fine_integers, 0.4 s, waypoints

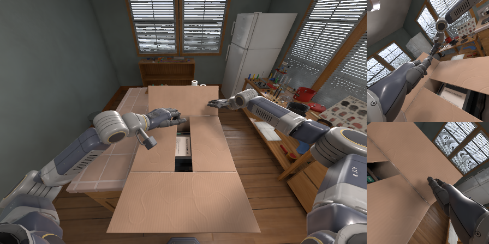R 699 -206 1215, 13 4 -99, 94 31 13, 30, tips 56 104 74, 27 144 97, 5 153 102, -18 145 97, -39 122 85. L 486 53 1310, 33 -27 -91, -69 59 -43, 0, tips 65 -96 80, 23 -81 105, 5 -84 111, -13 -78 106, -32 -68 91. Base. Head 0 41. Camera 120 -1 1671, 75 0 -66, 0 -100 0
69877,-20568,121452,17954,24732,1590,2970,5580,10388,7438,2664,14371,9683,453,15345,10180,-1790,14481,9688,-3949,12240,8523,48563,5290,130986,-12189,26293,-5862,0,6463,-9580,7999,2342,-8073,10496,484,-8424,11139,-1293,-7813,10613,-3169,-6789,9057,0,0,0,9,7214

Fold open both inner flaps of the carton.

66729,-21050,125534,17457,25063,1792,2901,5573,10327,7452,2718,14332,9629,401,15306,10237,-1775,14499,9673,-3947,12242,8520,48594,5318,130967,-12192,26291,-5838,0,6481,-9514,8010,2344,-8069,10500,479,-8447,11070,-1291,-7802,10610,-3173,-6755,9065,7,-9,1,6,7200
